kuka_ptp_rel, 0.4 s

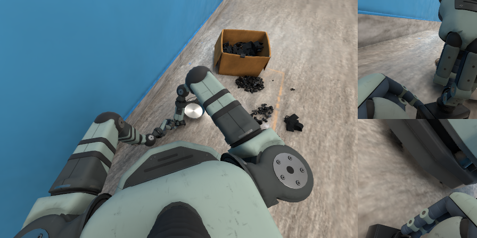R joints 94 -11 -24 65 -69 -41 -102, 421 -124 57, 0 0 -100, -85 53 0, 9, tips 12 22 105, 20 43 106, 5 45 106, -8 34 55. L joints 76 -10 3 80 -58 42 -2, 424 -91 24, -9 -87 -49, -100 10 0, 14, tips 18 -20 105, 13 -57 105, 5 -38 53, -9 -36 47. Torso joints 22. Head -17 63. Camera 113 -19 734, 43 -13 -89, -30 -96 0

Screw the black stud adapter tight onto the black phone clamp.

R: GRIP(0.0)
R: SET_thumb({thumb_x 1.0, thumb_y 10.9, thumb_z -2.5})
R: SET_index({index_x -1.5, index_y -3.5, index_z -2.0})
R: SET_middle({middle_x 0.1, middle_y -1.8, middle_z -2.1})
R: SET_ring({ring_x 0.0, ring_y 0.1, ring_z -2.1})
L: GRIP(0.0)
L: SET_thumb({thumb_x -1.3, thumb_y 0.4, thumb_z 0.1})
L: SET_index({index_x 0.5, index_y 1.1, index_z -0.6})
